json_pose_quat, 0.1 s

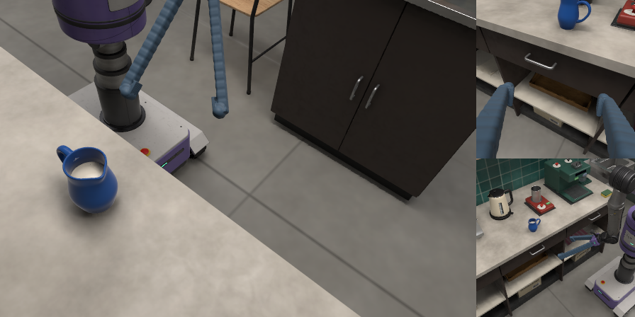R 593 -255 141, 34 -68 -65, -91 -40 -6, 190. Camera 1057 -695 729, -33 54 -77, 78 62 9
{"arm": {"position": [0.593, -0.255, 0.141], "rotation": [0.206, 0.755, -0.506, 0.364], "gripper": 0.190}}

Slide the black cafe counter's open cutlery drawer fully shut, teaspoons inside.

{"done": true}
